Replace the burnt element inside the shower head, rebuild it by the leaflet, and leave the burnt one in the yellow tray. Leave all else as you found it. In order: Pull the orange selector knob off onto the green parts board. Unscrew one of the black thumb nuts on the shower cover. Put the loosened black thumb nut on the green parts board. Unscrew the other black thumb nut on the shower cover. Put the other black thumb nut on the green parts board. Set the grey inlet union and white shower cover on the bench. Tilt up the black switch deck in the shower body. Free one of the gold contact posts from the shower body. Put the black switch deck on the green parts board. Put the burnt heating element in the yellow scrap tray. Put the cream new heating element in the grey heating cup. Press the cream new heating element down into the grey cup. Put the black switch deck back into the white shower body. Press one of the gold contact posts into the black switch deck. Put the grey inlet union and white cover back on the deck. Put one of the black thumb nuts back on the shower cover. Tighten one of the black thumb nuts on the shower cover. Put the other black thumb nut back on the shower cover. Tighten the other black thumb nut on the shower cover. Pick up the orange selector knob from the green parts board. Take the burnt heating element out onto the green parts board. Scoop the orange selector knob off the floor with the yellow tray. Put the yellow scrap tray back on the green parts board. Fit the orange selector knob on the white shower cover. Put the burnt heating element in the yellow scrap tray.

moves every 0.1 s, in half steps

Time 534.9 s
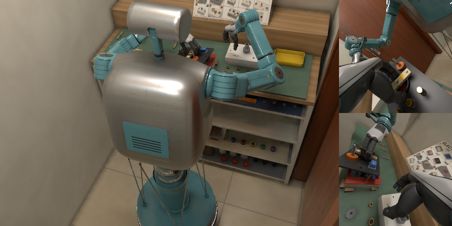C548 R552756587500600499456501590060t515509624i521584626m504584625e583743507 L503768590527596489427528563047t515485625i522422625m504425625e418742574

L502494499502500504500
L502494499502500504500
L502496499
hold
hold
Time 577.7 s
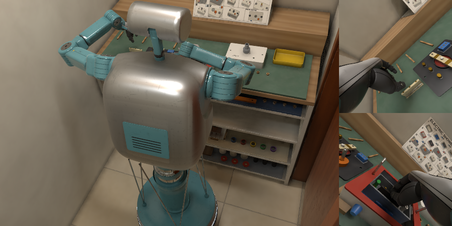C548 R506782591505599514536485592000t518551619i522562627m504561626e557749525 L421768632500600500463501407024t525462625i521407626m504440625e362728556

R501484502499490498500
R501484502500480500500
R500492500500472500500t502517490
R502498499500466500500
R502500499501464502500
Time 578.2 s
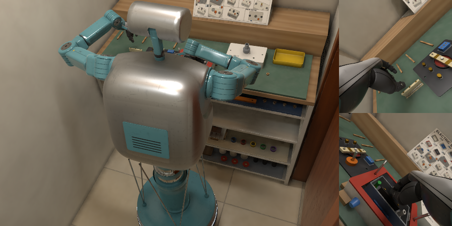C548 R506779591503599515514484598000t516556618i522558626m504556624e563748523 L421768633501600500463501407024t525462625i521407626m504440625e362728556

R500500500500508500500
hold
hold
R500500500
hold
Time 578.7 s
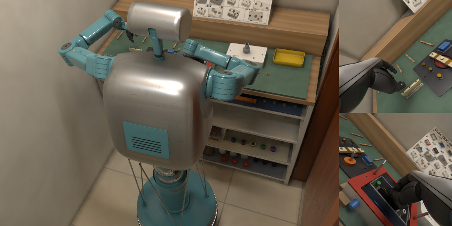C548 R506779591504599515521484597000t516556618i523558626m504556624e561748523 L421768633500600500463500407024t525462625i521407626m504440625e362728556

Rt509486506i498508500m500499502
hold
Ri498517502
Ri499517502
Ri500517501
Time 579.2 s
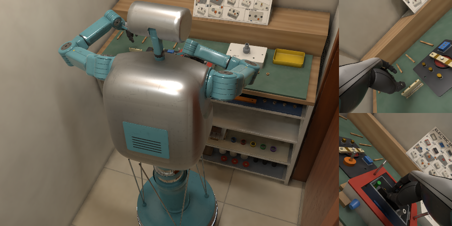C548 R506779591504599515521484597007t525543623i520577628m504555626e561748523 L421768633500600500463500407024t525462625i521407626m504440625e362728556

Ri500517500
Rt501499500i501517499
Ri501516498
hold
hold
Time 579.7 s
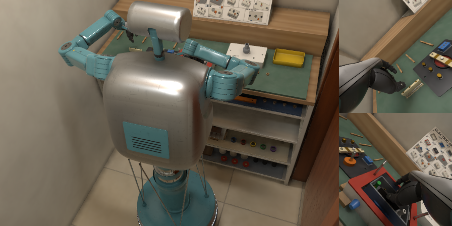C548 R506779591504599515521484597019t526542623i521599626m504555626e561748523 L421768633500600500463500407024t525462625i521407626m504440625e362728556

Ri500502499
hold
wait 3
R500500500500494500500
R501500502500486500500
R503500501503476501500
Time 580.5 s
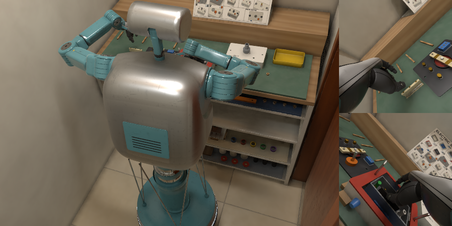C548 R506779592503599515517484597020t526542623i521600625m504555626e563748523 L421768633500600500463500407024t525462625i521407626m504440625e362728556

R503498501503470501500
R502498499500468500500e533484486
R503496501500466500500
R502498499503466501500
R500498500503466501500
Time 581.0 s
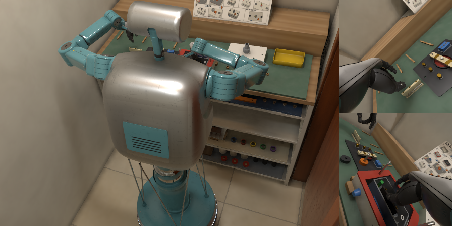C548 R506779592499599517488483598020t526542623i521600625m504555626e571745519 L421768633500600500463501407024t525462625i521407626m504440625e362728556

R500498500501468502500
R501498502500468500500
R503500501500466500500
R502500499500466500500
R504500498501466502500
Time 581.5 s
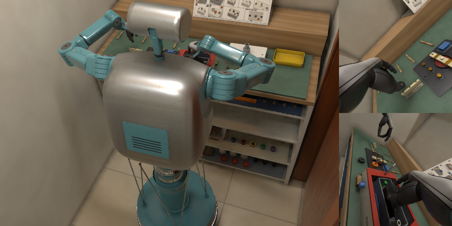C548 R506779592494598516460482590020t526542623i521600625m504555626e576741516 L421768633500600500463500407024t525462625i521407626m504440625e362728556

R503498501503466501500
R503498501503468501500e516474501
R501498502501468502500
R501498502500474500500
R501498502500480500500
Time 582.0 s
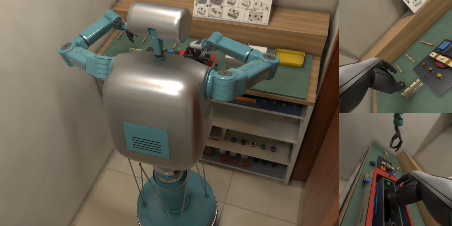C548 R506778592488598515437481575020t526542623i521600625m504555626e580736516 L421768633500600500463500407024t525462625i521407626m504440625e362728557

R500500500500488500500
hold
hold
hold
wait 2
R501502502
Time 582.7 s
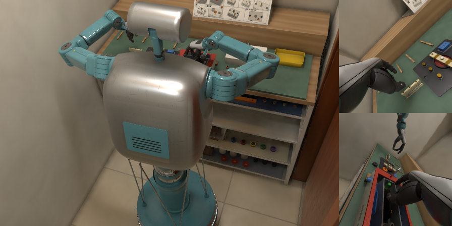C548 R506778592488598515433481571020t526542623i521600625m504555626e580735517 L421768633500600500463500407024t525462625i521407626m504440625e362728557

R501506502
R502508504
R502510504
R501510502
R500512500
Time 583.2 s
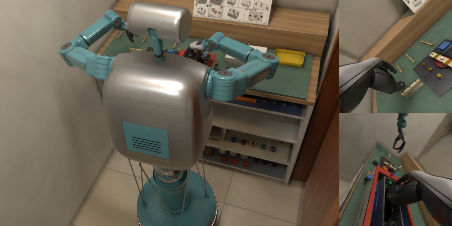C548 R506780593488598515433481571020t526542623i521600625m504555626e579736517 L421768633500600500463500407024t525462625i521407626m504440625e362728557

R502512499
R502512499
R502512499
R499510498
R499510498
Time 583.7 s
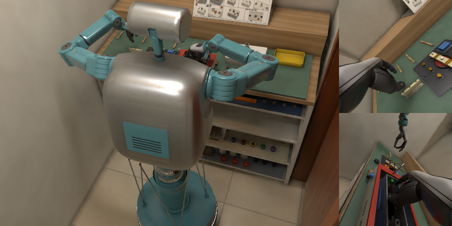C548 R507783592488598515433481571020t526542623i521600625m504555626e579737516 L421768633500600500463500407024t525462625i521407626m504440625e362728557

R500506500
hold
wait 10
R497500499
R497500499502500499500
R496500497
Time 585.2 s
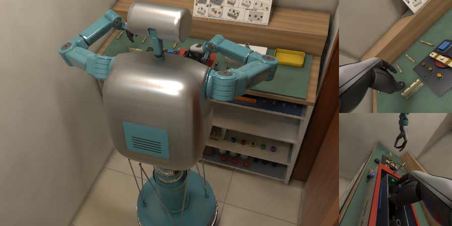C548 R506784592488598515433481571020t526542623i521600625m504555626e579738516 L421768633500600500463500407024t525462625i521407626m504440625e362728557

hold
Rt500501499
Rt500503498
Rt501504497
Rt501502499
Rt500498501
Rt499497502
Rt490498501
Rt483500500
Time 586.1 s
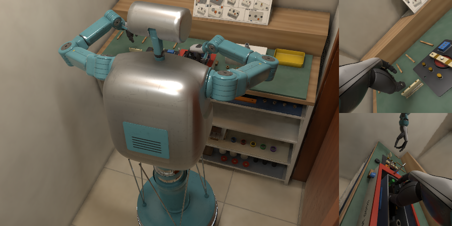C548 R506784592488598515433480571019t521543623i521600625m504555626e579738516 L421768633500600500463500407024t525462625i521407626m504440625e362728557

Rt485500500
Rt490501500
Rt491503499m499498499
Rt492505498m500497498
Rt492506496
Rt492505496m501496497
Rt492503497m501495497
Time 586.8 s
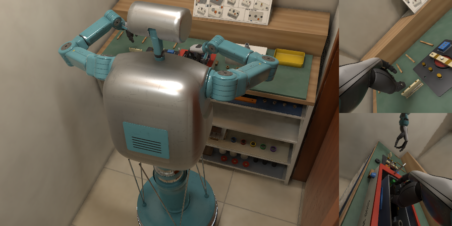C548 R506784592488598515433481571019t516544622i521600625m504555625e579738516 L421768633500600500463500407024t525462625i521407626m504440625e362728557

hold
hold
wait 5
Rt499502499i500497500m501489493
Rt500502499m501488492
Rt501502499
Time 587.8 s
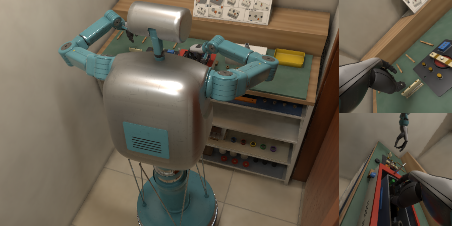C548 R506784592488598515433481571017t518542622i521597625m505552623e579738516 L421768633500600500463500407024t525462625i521407626m504440625e362728557

Rt500502500m500491495
Rt498502500m500493496
Rt496502500
hold
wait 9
R500502500
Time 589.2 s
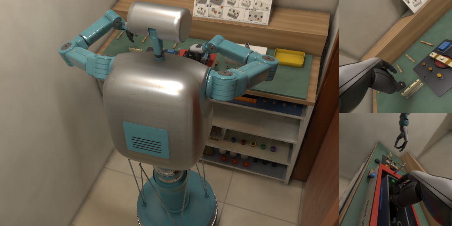C548 R506784592488598515433480571017t518542623i521597625m504550622e579738516 L421768633500600500463500407024t525462625i521407626m504440625e362728557

R498504501
R497504499
R499506498
hold
R500506500
R499508498m501493496
Rt495502500m501492495
Rt494502499m501492494
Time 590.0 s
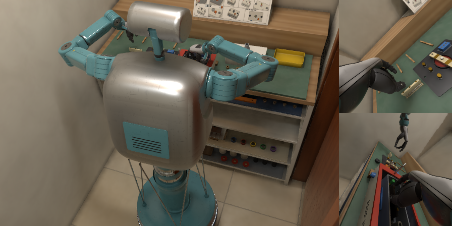C548 R506784592488598516433480571017t519542623i521597625m505550622e579738516 L421768633500600500463500407024t525462625i521407626m504440625e362728557

R499506498t493502499
Rt491502499
Rt489503499
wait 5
R499504498
R497502499
R498500501498500501500
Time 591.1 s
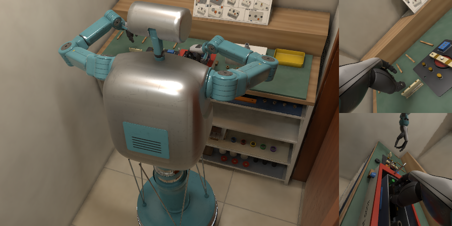C548 R506784592488598516433480571017t520542624i521597625m506551621e579738516 L421768633500600500463500407024t525462625i521407626m504440625e362728557

R500498500
R500496500
R500494500
R500492500
R501492502
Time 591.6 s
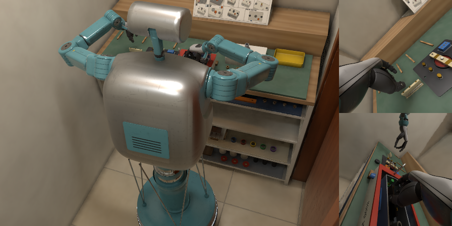C548 R506783592488598515433481572018t519541624i521597625m506551621e579738516 L421768633500600500463500407024t525462625i521407626m504440625e362728557

R501492502
R500494500
R498496501500498500500
hold
R500498500
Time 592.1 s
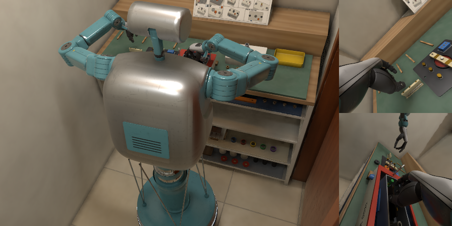C548 R506782592487598515432481571018t519541624i521597625m506550621e579737517 L421768633500600500463500407024t525462625i521407626m504440625e362728557

hold
hold
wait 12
R500500500
R500502500
R502504499
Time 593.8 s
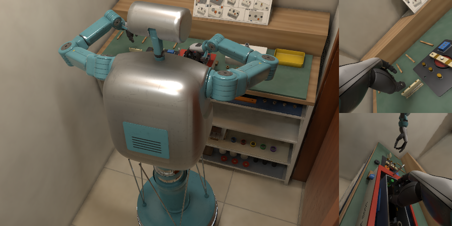C548 R506782592487598515432481571018t519541624i521597625m506550621e579737516 L421768633500600500463500407024t525462625i521407626m504440625e362728557

R502504499
R502504499
R502504499
R500504500
R500506500
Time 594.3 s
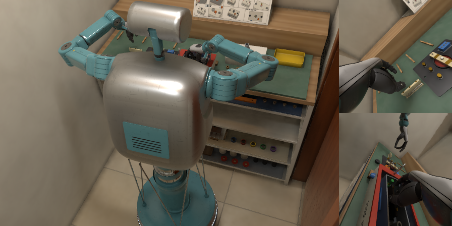C548 R506784592487598515432481571018t519541624i521597625m506550621e579738516 L421768633500600500463500407024t525462625i521407626m504440625e362728557

hold
R500504500
hold
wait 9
Lt502499500i500498500
Lt516491497i501487497m500489504
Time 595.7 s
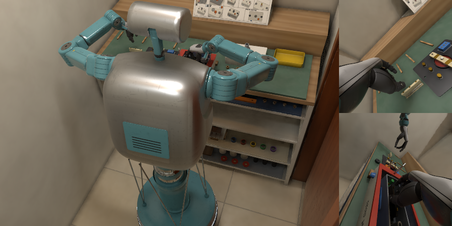C548 R506784592487598515432481571018t519541624i521597625m506550621e579738516 L421768633500600500463500407024t525462625i521406626m504440625e362728557

Lt535474485i502473490m500465505
Lt538458469i504462481m500434497
Lt521448458i504465478m500423478
Lt499455462i503479484m501442473
Lt490473477i502491491m501470478
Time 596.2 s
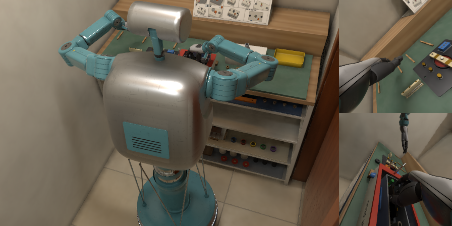C548 R506784592487598515432481571018t519541624i521597625m506550621e579738516 L421768633500600500463500407033t567409584i526362604m504359614e362728557

Lt492489490i501498497m501490491
Lt498501503i501505505m500513510
Lt495510512i502514512m500570521
Lt487517517i502520515m501606488
Lt477518514i502522514m501590451
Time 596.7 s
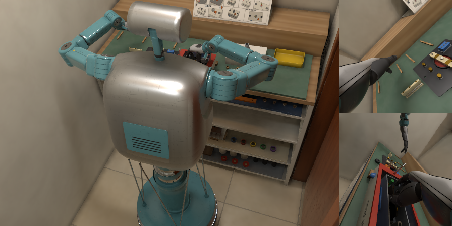C548 R506784592487598515432481571018t519541624i521597625m506550621e579738516 L421768633500600500463500407000t554406587i528373612m504415625e362728557

Lt479513509m501546440
Lt486507503i500510505
Lt495504500i500505503m500501488
Lt499503500m500500496
L504500494500502500500t501503501
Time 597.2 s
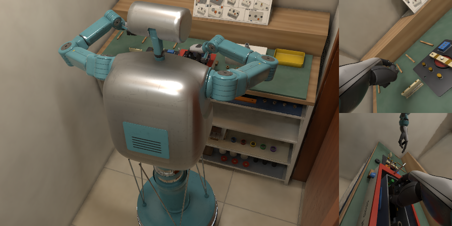C548 R506784592487598515432481571018t519541624i521597625m506550621e579738516 L421768633500600500463500407000t533419594i529389621m505460565e362728557

L517498479503508501500t501503501i500501500
L530498461504516505500t500502500
L541500445507522506500t499501500
L547500436508526507500
L553498429508528507500
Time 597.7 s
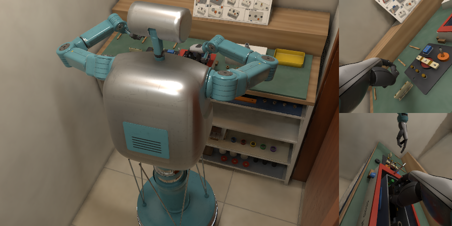C548 R506784592487598515432481571018t519541624i521597625m506550621e579738516 L429768622497600505450503414000t533422594i529390621m505460564e360728554

L557496424508530507500
L555494425507530506500
L554494426507528506500
L553494429508528507500
L555496430510530506500
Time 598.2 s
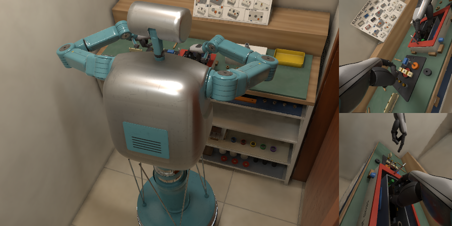C548 R506784592487598515432481571018t519541624i521597625m506550621e579738516 L443767603493599514429505430000t533422594i529390621m505460564e361729554

L557498433510530506500
L562504440510528506500e533520524
L574510456510526506500
L584516467511524506500
L587520473511524506500
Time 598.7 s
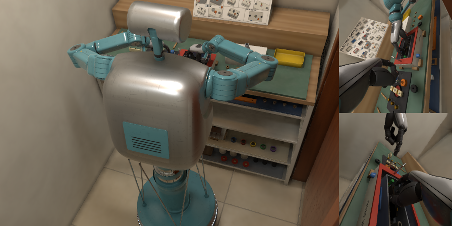C548 R506784592487598515432481571018t519541624i521597625m506550621e579738516 L461768590492596526414507450000t533422594i529390621m505460564e372736562

L582522472511524504500
L578524472511522504500
L567528477508516503500
L551530487504508500500
L533528495
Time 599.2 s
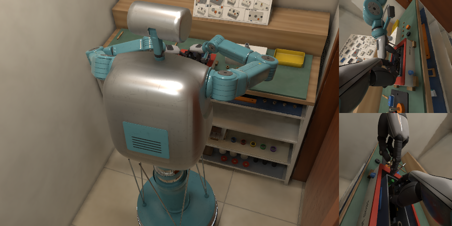C548 R506784592487598515432481571018t519541624i521597625m506550621e579738516 L479775585494594534407507464000t533422594i529390621m505460564e388745567

L514516498
L504506498
hold
hold
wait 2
L503502501
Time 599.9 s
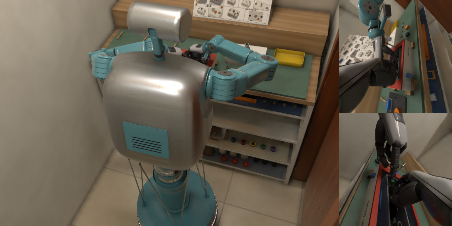C548 R506784592487598515432481571018t519541624i521597625m506550621e579738516 L481777584495594534407508464000t533422594i529390621m505460564e390747566

L503504501
L503506501
L504506498
L504508498501500502500
L504508498e504496505
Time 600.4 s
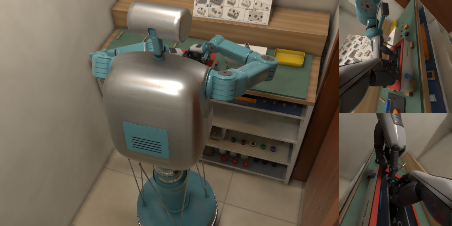C548 R506784592487598515432481571018t519541624i521597625m506550621e579738516 L482778584494594535407507464000t533422594i529390621m505460564e391748566

L503508501
L501506502
L501508502
L500508500
L500508500
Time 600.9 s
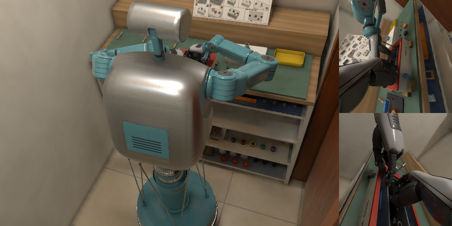C548 R506784592487598515432481571018t519541624i521597625m506550621e579738516 L482780584494593535407507464000t533422594i529390621m505460564e391748566

hold
R500500500 L500500500
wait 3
Li500501500
hold
hold
L501504502
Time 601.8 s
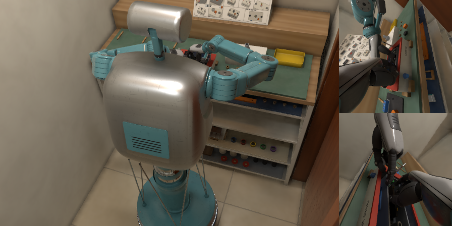C548 R506784592487598515432481571018t519541624i521597625m506550621e579738516 L482780584494594535407507464000t533422594i529390621m505460564e391748566

L501510502
L500514504498500501500
L500516504i500501501
L500516504
hold
